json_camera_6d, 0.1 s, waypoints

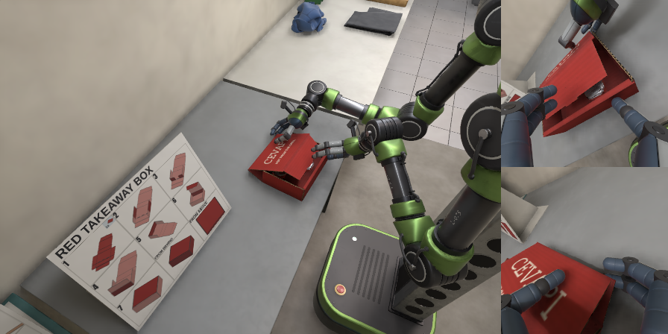R 87 -103 1151, -72 63 27, -4 -43 90, 49, tips 0 -34 129, 12 32 131, -12 31 130. L 245 -40 1025, -73 21 65, 68 13 72, 80, tips 0 49 145, 12 -48 146, -12 -48 147. Base. Camera 847, 0 -65 -76
{"right": {"position": [0.087, -0.103, 1.151], "rotation": [-0.689, -0.642, -0.336, -0.038, -0.431, 0.901], "gripper": 0.049, "thumb": [0.000, -0.034, 0.129], "index": [0.012, 0.032, 0.131], "middle": [-0.012, 0.031, 0.130]}, "left": {"position": [0.245, -0.040, 1.025], "rotation": [-0.066, -0.969, 0.237, 0.684, 0.129, 0.718], "gripper": 0.080, "thumb": [0.000, 0.049, 0.145], "index": [0.012, -0.048, 0.146], "middle": [-0.012, -0.048, 0.147]}, "base": [0.000, 0.000, 0.000]}

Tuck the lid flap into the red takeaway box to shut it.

{"right": {"position": [0.087, -0.103, 1.151], "rotation": [-0.690, -0.639, -0.339, -0.038, -0.435, 0.900], "gripper": 0.047, "thumb": [0.000, -0.034, 0.129], "index": [0.012, 0.032, 0.130], "middle": [-0.012, 0.031, 0.129]}, "left": {"position": [0.241, -0.044, 1.029], "rotation": [0.058, -0.963, 0.265, 0.731, 0.221, 0.646], "gripper": 0.080, "thumb": [0.000, 0.050, 0.145], "index": [0.012, -0.048, 0.146], "middle": [-0.012, -0.048, 0.147]}, "base": [0.000, 0.000, -0.001]}
